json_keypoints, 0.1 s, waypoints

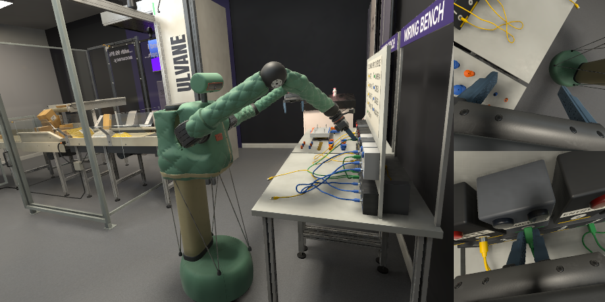R 894 183 1025, 59 0 -81, 1 -100 0, 14. L 517 460 1164, 13 -40 -91, -95 -32 0, 110. Base. Camera 860 -1398 1374, -42 87 -24, 91 41 -10
{"right": {"points": [823.9, 182.6, 1121.9, 894.2, 200.0, 1024.8, 894.4, 166.2, 1024.7]}, "left": {"points": [501.3, 508.2, 1272.8, 455.5, 439.5, 1164.2, 578.8, 480.7, 1164.0]}, "base": [0.0, 0.0, 0.000]}

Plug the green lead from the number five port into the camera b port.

{"right": {"points": [822.9, 182.1, 1121.0, 894.2, 204.9, 1024.7, 894.5, 161.1, 1024.5]}, "left": {"points": [500.4, 508.5, 1273.0, 455.8, 439.2, 1164.2, 578.7, 481.7, 1164.5]}, "base": [-0.2, -0.1, 0.000]}
